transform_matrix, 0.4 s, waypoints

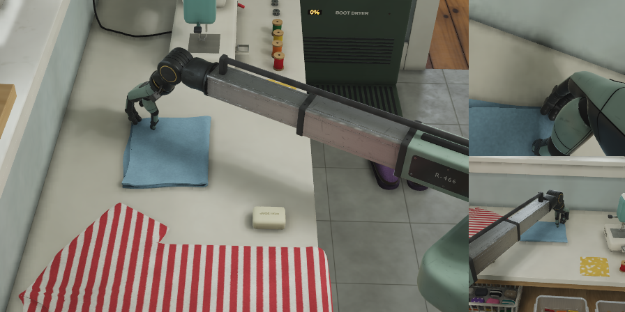R 945 292 21, -5 -1 -100, 97 24 -5, 37, tips 15 21 124, 23 73 125, 6 72 125, -10 40 66. Camera -362 1233 1319, 54 -52 -66, -69 -72 1
matrix: -0.240 0.970 -0.047 0.945 0.971 0.240 -0.011 0.292 0.001 -0.049 -0.999 0.021; gripper: 0.037; thumb: 0.015 0.021 0.124; index: 0.023 0.073 0.125; middle: 0.006 0.072 0.125; ring: -0.010 0.040 0.066

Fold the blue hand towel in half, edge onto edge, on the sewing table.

matrix: -0.240 0.970 -0.049 0.929 0.971 0.240 -0.012 0.288 0.000 -0.051 -0.999 0.064; thumb: 0.015 0.021 0.125; index: 0.024 0.073 0.126; middle: 0.006 0.074 0.125
